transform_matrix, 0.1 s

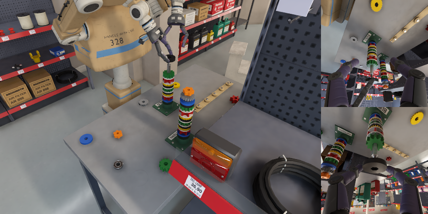R 394 20 313, 50 28 -82, -48 88 1, 53, tips 0 -35 146, 0 35 146. L 310 158 307, 29 -37 -88, 78 62 0, 74, tips 0 46 146, 0 -45 147. Base. Camera 987 -646 754, -53 55 -65, 71 70 1
right matrix: -0.719 -0.481 0.501 0.394 -0.392 0.877 0.280 0.020 -0.574 0.005 -0.819 0.313; gripper: 0.053; thumb: 0.000 -0.035 0.146; index: 0.000 0.035 0.146
left matrix: -0.552 0.781 0.291 0.310 0.689 0.624 -0.368 0.158 -0.470 -0.003 -0.883 0.307; gripper: 0.074; thumb: 0.000 0.046 0.146; index: 0.000 -0.045 0.147
base: 0.000 0.000 0.000

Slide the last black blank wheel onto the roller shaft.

right matrix: -0.719 -0.481 0.501 0.394 -0.392 0.876 0.280 0.020 -0.574 0.005 -0.819 0.311; gripper: 0.038; thumb: 0.000 -0.026 0.145; index: 0.000 0.021 0.144
left matrix: -0.552 0.781 0.291 0.310 0.690 0.624 -0.367 0.158 -0.469 -0.002 -0.883 0.306
